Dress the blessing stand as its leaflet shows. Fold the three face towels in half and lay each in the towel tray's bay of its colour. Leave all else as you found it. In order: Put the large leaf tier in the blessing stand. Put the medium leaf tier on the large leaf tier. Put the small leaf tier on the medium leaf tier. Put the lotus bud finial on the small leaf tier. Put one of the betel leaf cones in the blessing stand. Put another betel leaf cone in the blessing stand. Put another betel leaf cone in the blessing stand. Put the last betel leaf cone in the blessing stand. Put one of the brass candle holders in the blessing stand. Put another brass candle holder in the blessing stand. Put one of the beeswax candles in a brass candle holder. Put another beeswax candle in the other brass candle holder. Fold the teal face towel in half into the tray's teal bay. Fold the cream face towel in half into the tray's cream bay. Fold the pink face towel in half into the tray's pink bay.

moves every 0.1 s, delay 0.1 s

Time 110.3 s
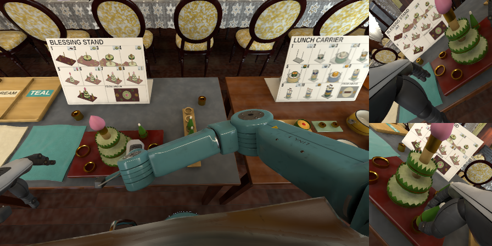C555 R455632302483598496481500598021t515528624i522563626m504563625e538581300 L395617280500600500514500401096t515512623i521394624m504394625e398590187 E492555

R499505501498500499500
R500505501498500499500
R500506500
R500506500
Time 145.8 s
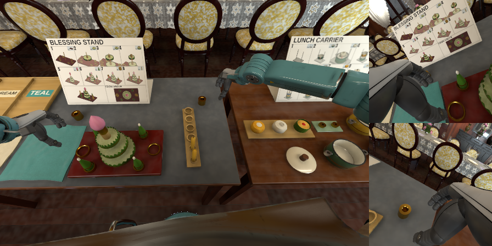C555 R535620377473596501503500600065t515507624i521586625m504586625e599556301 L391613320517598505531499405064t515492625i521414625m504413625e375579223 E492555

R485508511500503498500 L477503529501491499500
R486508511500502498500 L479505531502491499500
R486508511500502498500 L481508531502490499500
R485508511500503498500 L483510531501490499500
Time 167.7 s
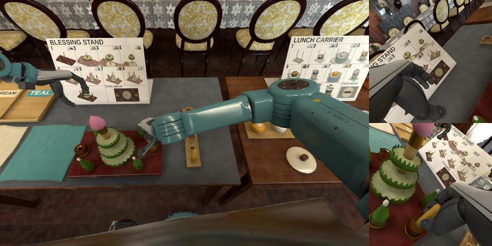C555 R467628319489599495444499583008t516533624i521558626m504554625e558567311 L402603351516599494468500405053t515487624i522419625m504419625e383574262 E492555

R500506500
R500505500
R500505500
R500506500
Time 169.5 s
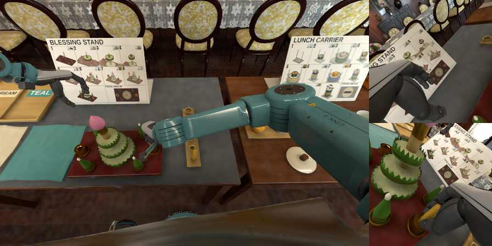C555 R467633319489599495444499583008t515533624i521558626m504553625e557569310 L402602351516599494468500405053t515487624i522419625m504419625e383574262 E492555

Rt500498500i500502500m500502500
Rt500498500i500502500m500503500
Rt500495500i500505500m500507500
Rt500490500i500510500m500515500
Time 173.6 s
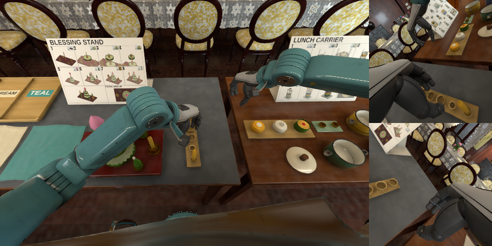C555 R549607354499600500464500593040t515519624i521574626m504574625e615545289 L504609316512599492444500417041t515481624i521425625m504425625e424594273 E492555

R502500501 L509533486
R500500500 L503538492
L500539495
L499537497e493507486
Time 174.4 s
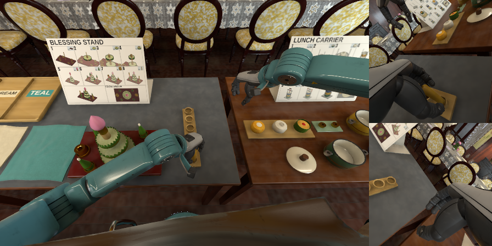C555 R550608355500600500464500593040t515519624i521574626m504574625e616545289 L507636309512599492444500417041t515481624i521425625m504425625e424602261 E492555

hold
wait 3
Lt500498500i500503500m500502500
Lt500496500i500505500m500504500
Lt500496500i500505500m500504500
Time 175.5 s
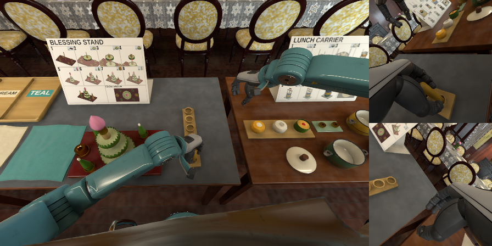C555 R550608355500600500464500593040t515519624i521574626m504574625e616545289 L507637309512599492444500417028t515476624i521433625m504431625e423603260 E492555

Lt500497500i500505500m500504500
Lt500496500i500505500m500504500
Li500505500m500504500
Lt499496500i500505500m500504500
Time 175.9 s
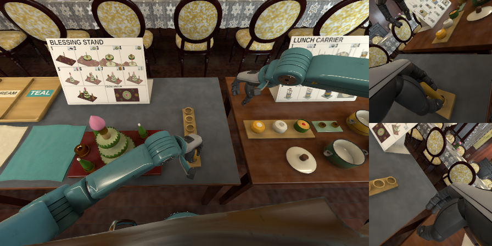C555 R550608355500600500464500593040t515519624i521574626m504574625e616545289 L507637309512599492444500417019t516472624i521439626m504436625e423603260 E492555

Lt499496500i500506500m500504500
Lt500496500i500506500m500504500
Lt500496500i500506499m500504500
Lt500501500i500501499m500505500
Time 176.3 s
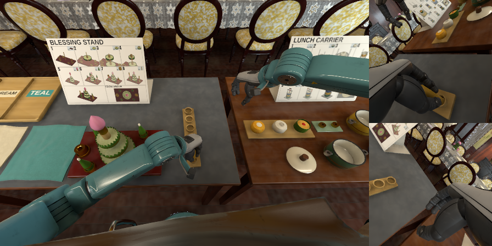C555 R550608355500600500464500593040t515519624i521574626m504574625e616545289 L507637309512599492444500417011t515469624i521445626m504441625e423603260 E492555

Lm500505500
Lt501494499i500504499m500500499
Lt501488497i499507498m500500499
Lt501491498i500505499m500499499
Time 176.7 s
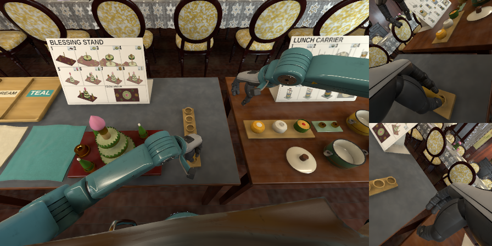C555 R550608355500600500464500593040t515519624i521574626m504574625e616545289 L507637309512599492444500417009t515469625i521447625m504443625e423603260 E492555

Lt500492498i499505498m500502499
L500496500t501491498i499507498m500503499
L500489500
L500478500t501490497i500507497m500504498
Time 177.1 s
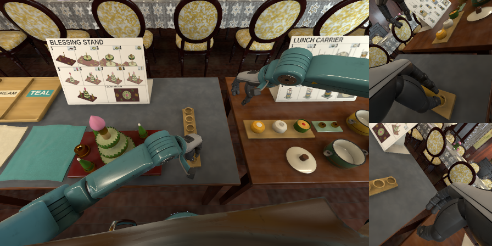C555 R550608355500600500464500593040t515519624i521574626m504574625e616545289 L507636309512599492444500417007t515467624i521447626m504442625e423602260 E492555

L500469500i500508497m500505498
L500462500t501490497
L501457500m501506498
L498456503t501490497
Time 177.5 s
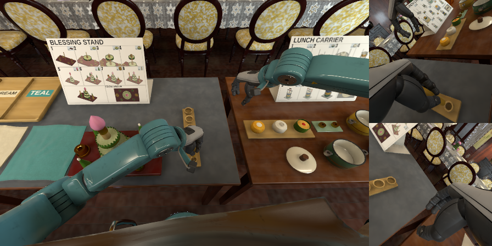C555 R550608355500600500464500593040t515519624i521574626m504574625e616545289 L507622309512599492444500417004t515466624i521451624m503442626e424600264 E492555

L494459509t501489497m501507497
L487468518t501488496i499505498
L480479528m500508496
L475489534
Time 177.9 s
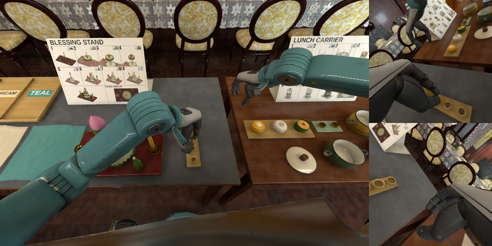C555 R550608355500600500464500593040t515519624i521574626m504574625e616545289 L503606314512599492444500417004t515465624i521451624m504442626e425595272 E492555

L474492536
L474493536
L474493536
L473493536
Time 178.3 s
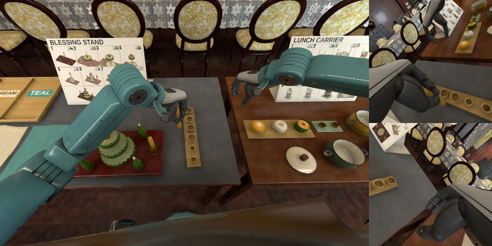C555 R550608355500600500464500593040t515519624i521574626m504574625e616545289 L492603329512599492444500417003t515465624i521452624m503442625e420589277 E492555

L472493535
L470494532
L466495529
L463496524501498500500
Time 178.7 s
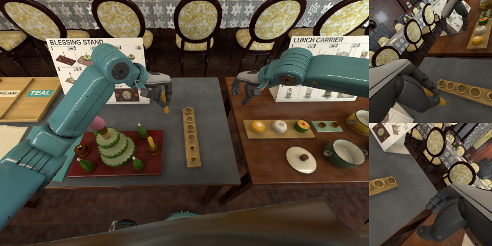C555 R550608355500600500464500593040t515519624i521574626m504574625e616545289 L480600344512599492444500417003t515465624i521452624m503442626e416584280 E492555

L460497519501496500500
L458498513501495500500
L456499508500495501500
L455500505500495501500
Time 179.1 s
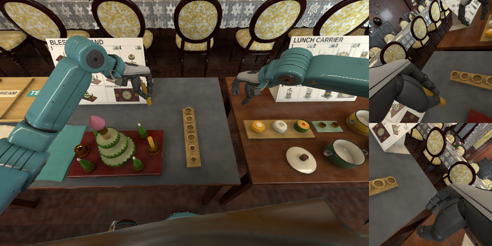C555 R550608355500600500464500593040t515519624i521574626m504574625e616545289 L462599351512599493449501414003t515465624i521452624m503442626e408580279 E492555

L455500504500495500500
L455500503500494500500t500489497m501509496
L455500503500495500500
L455500503500495500500
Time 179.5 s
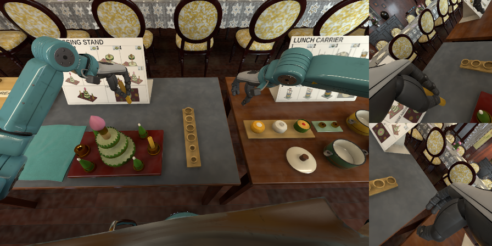C555 R550608355500600500464500593040t515519624i521574626m504574625e616545289 L443599353513599494456500410003t515465624i521452624m503442625e399579275 E492555

L455500503500495500500
L456500501500495501500
L455501498500494501500
L456502493500493500500e480494483
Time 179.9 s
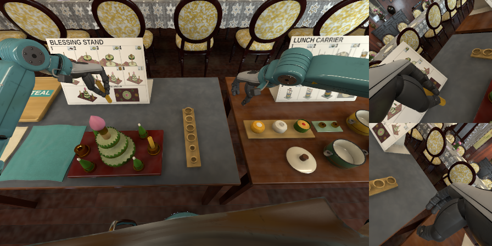C555 R550608355500600500464500593040t515519624i521574626m504574625e616545289 L424599353513599495462500407003t515465624i521452624m503442626e392577270 E492555

L458503485500493500500
L463504477500492500500
L469506470499491500500
L474506465499491500500
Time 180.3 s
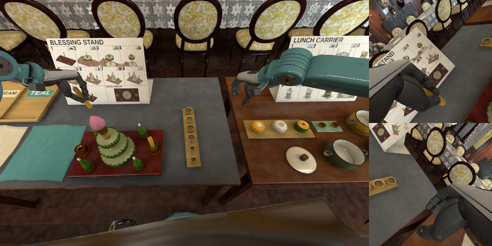C555 R550608355500600500464500593040t515519624i521574626m504574625e616545289 L407600346513599497473500404003t515465624i521452624m503442626e383576260 E492555

L478506462500492500500
L481508460500492500500t499493498i500501500m501508497
L482510459500491500500t499492498m501509496
L485516463499492500500t499490497i499503499
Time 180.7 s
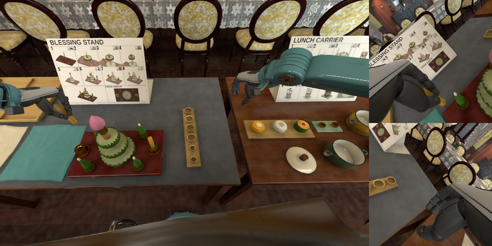C555 R550608355500600500464500593040t515519624i521574626m504574625e616545289 L398603330514599499486501401004t515465624i521452625m503442626e374575241 E492555

L491525469499494500500t499491497i499502499m501508496
L496532478t499493497i500501499
L501534487t499493498
L504530494
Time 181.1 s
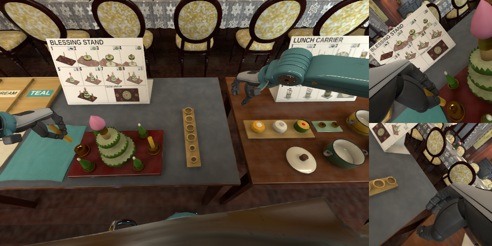C555 R550608355500600500464500593040t515519624i521574626m504574625e616545289 L395614318514599499493500400004t514466624i521452624m503442626e371572225 E492555

L504523497
L502513498
L500505499
L500501500
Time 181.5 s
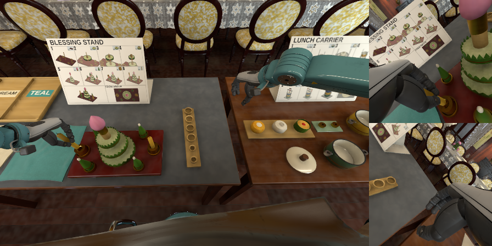C555 R550608355500600500464500593040t515519624i521574626m504574625e616545289 L396622317514599499493500400004t514466624i521452624m503442625e373575223 E492555

hold
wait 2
L501500500500500501500
L501501500500500502500
L502502500501500504500
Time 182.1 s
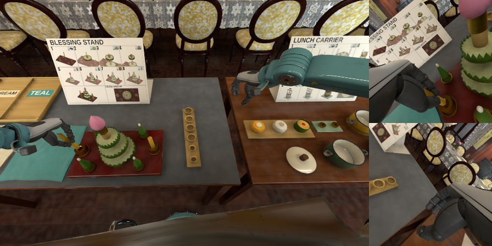C555 R550608355500600500464500593040t515519624i521574626m504574625e616545289 L396623317513599499493500400004t514466624i521452624m503442625e373576223 E492555

L503503501501500505500t499492498i500500501
L504504500501500506500
L504504500501500506500
L503505500500500504500
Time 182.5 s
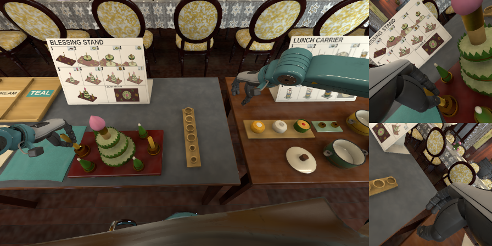C555 R550608355500600500464500593040t515519624i521574626m504574625e616545289 L397624317506600500493501400004t514466624i521452625m503442626e374577223 E492555

L501505501500500503500
L500506500
L500506500
L501506500
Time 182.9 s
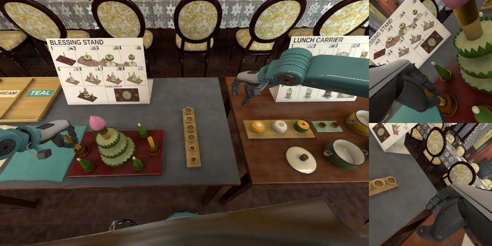C555 R550608355500600500464500593040t515519624i521574626m504574625e616545289 L397626317501600500493501400004t514466624i521452625m503442625e375579223 E492555

L500506500
L500506500
L500506500
L500506500
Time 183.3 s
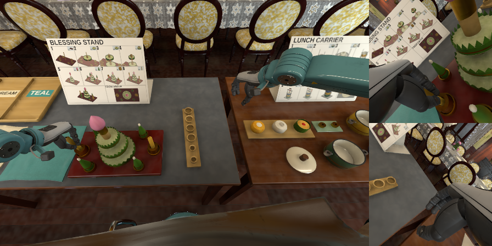C555 R550608355500600500464500593040t515519624i521574626m504574625e616545289 L398629317502600500493501400004t514466624i521452625m503442626e375580223 E492555

L500506500
L500505500
L500505500
L500506500
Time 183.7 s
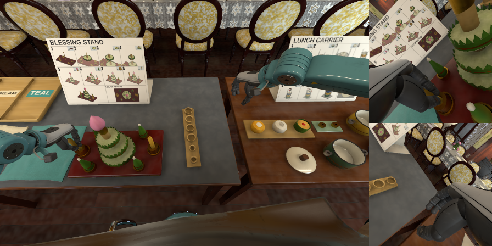C555 R550608355500600500464500593040t515519624i521574626m504574625e616545289 L397631317501600500493500400004t514466624i521452625m503442626e376581223 E492555

L500506500t500492498i499501499
L500505500
L500500500t500491497i500501499
Lt500490497
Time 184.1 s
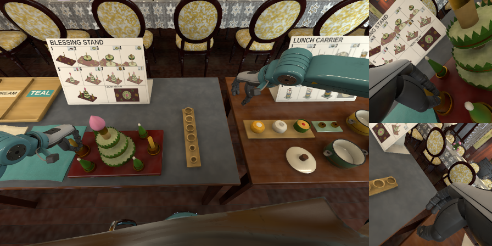C555 R550608355500600500464500593040t515519624i521574626m504574625e616545289 L397633318501600501493501400004t514466624i521452624m503442625e376582223 E492555

hold
Lt499490497
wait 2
Lt499493498m501506498
L500500499t500498499i500501500m500502499
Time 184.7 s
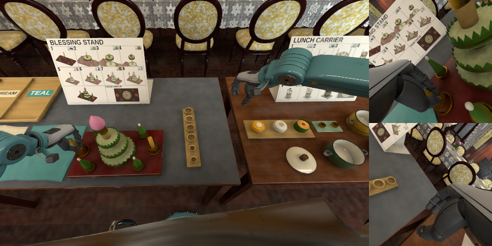C555 R550608355500600500464500593040t515519624i521574626m504574625e616545289 L398632317502600500493501400003t515465624i521452624m503442625e376581223 E492555

Lt500501500i500499500m500499500
Lt500501500i500498500m500499500
Lt500502500i500497500m500498500
Lt500503500i500496500m500498499
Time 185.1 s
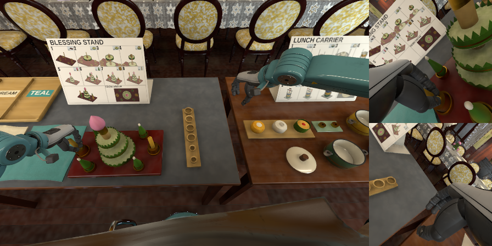C555 R550608355500600500464500593040t515519624i521574626m504574625e616545289 L398632317501600500493501400006t515467624i521452624m503440626e376581223 E492555

Lt500506500i500490500m500494499
Lt500510500i500482501m500489500
Lt501514500i500478501m501485500
Lt501510500i500483501m501490500
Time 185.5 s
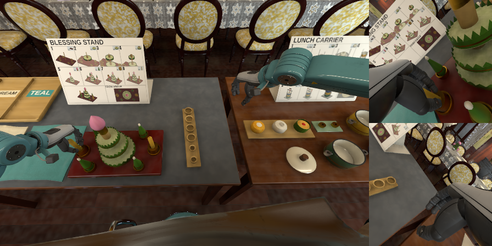C555 R550608355500600500464500593040t515519624i521574626m504574625e616545289 L398632317501600500493501400021t514473624i521441624m503434625e376581223 E492555

hold
hold
hold
hold
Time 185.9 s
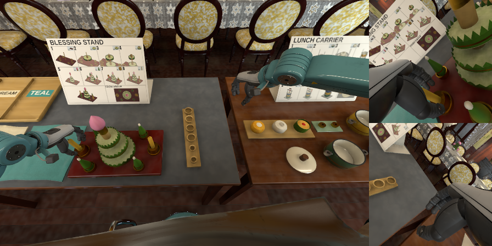C555 R550608355500600500464500593040t515519624i521574626m504574625e616545289 L398632317501600500493501400044t515483624i521424625m504424625e376581223 E492555

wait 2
R496497498500498499500t500497500i500503499m501503500 L500494500
R491493496501496499500t500496500 L499486500
R485488493502493498500i500503500 L499477501
R481485491502490497500 L499471501
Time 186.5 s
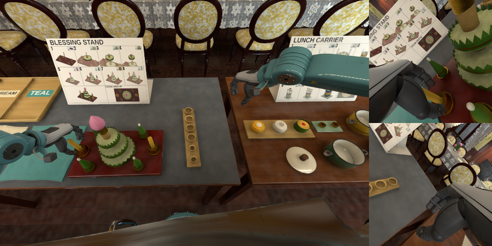C555 R548606354501600500462500592044t515517624i521576625m504576625e615544289 L397630317501600500493501400044t515483624i521424625m504424625e376580223 E492555

R477483490502489497500 L499466500
R475482489502488496500 L499464500
R475481489502488496500 L496464503500501500500
R475481489502488496500 L492466506500504500500
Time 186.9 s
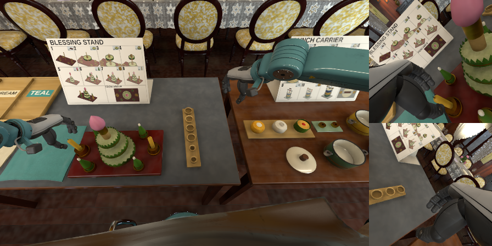C555 R539599350506600504448499585047t515516624i521578625m505577625e613542292 L397616317501600501493501400044t515483624i521424625m504424625e372574224 E492555

R478483490502489497500 L486470510500509500500
R480485491501491498500 L482475513500512500500
R486489494501493498500 L481480514500513501500
R490493495501495499500 L483484513500512501500
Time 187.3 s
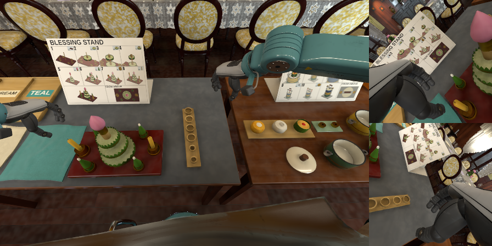C555 R530592346509599508435500576047t515516624i521578625m505577625e609540296 L392603321501600501482501402044t515483624i521424625m504424625e369568229 E492555

L487488510500509500500
L492492507500506500500
L496496504
hold
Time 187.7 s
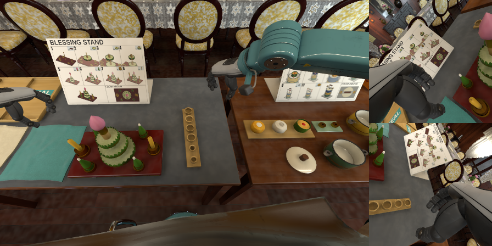C555 R527590345510599510432500573047t515516624i521578625m505577625e608539297 L386598326501600500468501405044t515483624i521424625m504424625e369566234 E492555

R500500500
hold
hold
B500502500
B501507499
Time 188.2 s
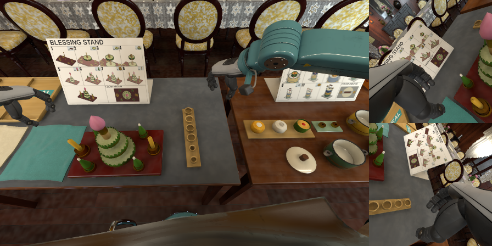C555 R527590345510599509432500573047t515516624i521578625m505577625e608539297 L386597326500600500468500405044t515483624i521424625m504424625e369566235 E492555

R499499500500500499500 B502514499
B503522498
B504530497
B506537496
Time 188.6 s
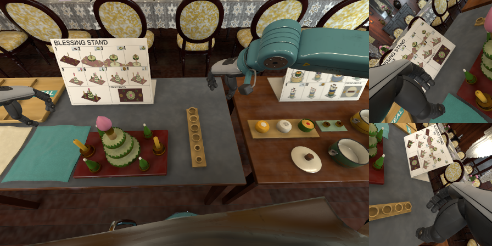C555 R527590345510599509432500573047t515516624i521578625m505577625e609539298 L386597326500600500468500405044t515483624i521424625m504424625e370566234 E492555

B507543496
B507549496
B507554495
B508559495
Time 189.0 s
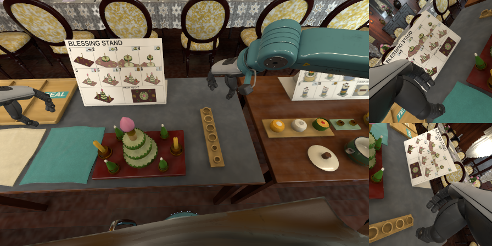C555 R527590345510599509432500573047t515516624i521578625m505577625e610539298 L386597326500600500468500405044t515483624i521424625m504424625e372566234 E492555

B509562494
B510565494
B510567494
B510569494
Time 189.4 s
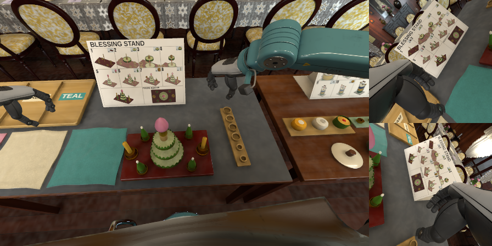C555 R527590345510599509432500573047t515516624i521578625m505577625e611539298 L386597326500600500468500405044t515483624i521424625m504424625e372566234 E492555

B510569494
B510568494
B510567493
B509566493
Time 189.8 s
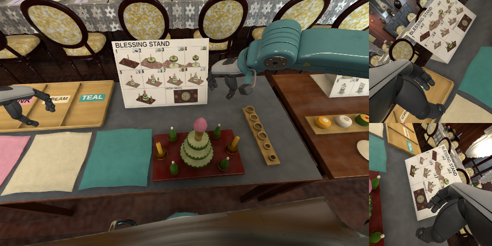C555 R527590345511599509432500573047t515516624i521578625m505577625e611539298 L386597326500600500468500405044t515483624i521424625m504424625e373566234 E492555

B509563494
B509559495
B508554495
B507549496
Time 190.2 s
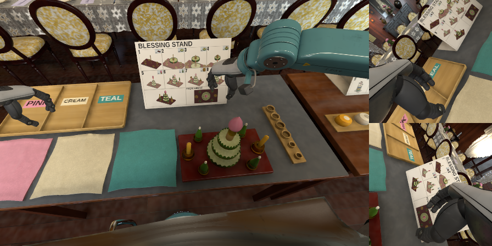C555 R527590345511599510432500573047t515516624i521578625m505577625e611539298 L386597326500600500468501405044t515483624i521424625m504424625e372566234 E492555

B506543496
B505537496
B504531497
B503523498
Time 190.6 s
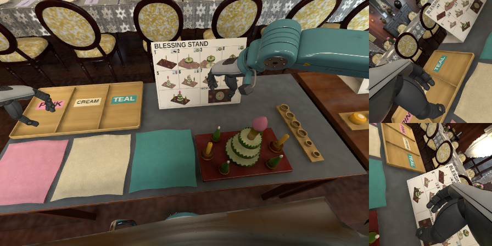C555 R527590345511599509432500573047t515516624i521578625m505577625e610539298 L386598326501600500468501405044t515483624i521424625m504424625e371566234 E492555

B502516499
B502508499
B501506497
B501513491
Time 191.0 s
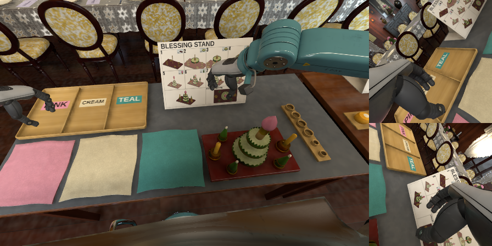C555 R527590345511599510432500573047t515516624i521578625m505577625e608539298 L386597326500600500468501405044t515483624i521424625m504424625e369566234 E492555

B502527482
B503541473
B504552467
B505557463
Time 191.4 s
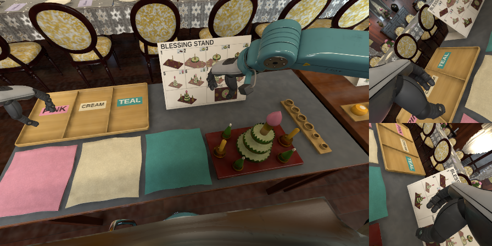C555 R527590345510599510432500573047t515516624i521578625m505577625e609539299 L386597326500600500468500405044t515483624i521424625m504424625e371566233 E492555

B505558462
B505554464
B504547469
B503536475
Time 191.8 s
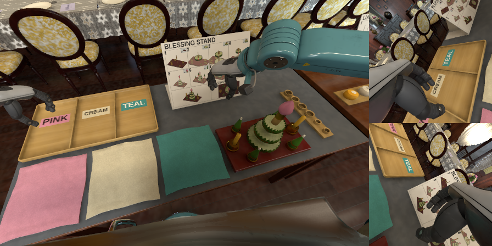C555 R528590345511599510432500573047t515516624i521578625m505577625e610539299 L386598326500600500468500405044t515483624i521424625m504424625e372566233 E492555

B502523484
B501509494
hold
hold
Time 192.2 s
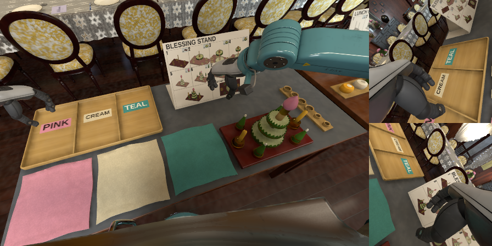C555 R527590345511599510432500573047t515516624i521578625m505577625e608539298 L386598326501600500468500405044t515483624i521424625m504424625e369566235 E492555

hold
R499500500
hold
hold
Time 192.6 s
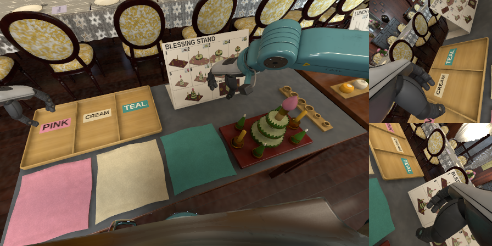C555 R527590345511599510432500573047t515516624i521578625m505577625e608539298 L386597326500600500468501405044t515483624i521424625m504424625e369566235 E492555

hold
R500502500 L500502500
R500508500e500516501 L500509500e499507500
R500517501e500530502 L500517500e498514501
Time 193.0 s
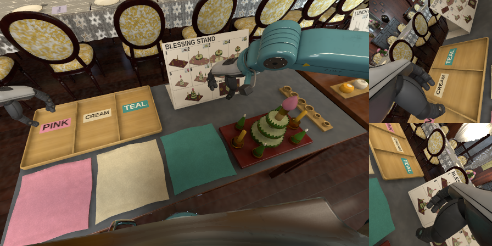C555 R527590345511599510432500573047t515516624i521578625m505577625e608539298 L386598326500600501468501405044t515483624i521424625m504424625e369566235 E492555

R500525501e500537503 L500524501e498519500
R500526501e500535503 L500526501e498519500
R500525500e500533503 L500525500e498519500
R500522499e500529503 L500522500e497518500
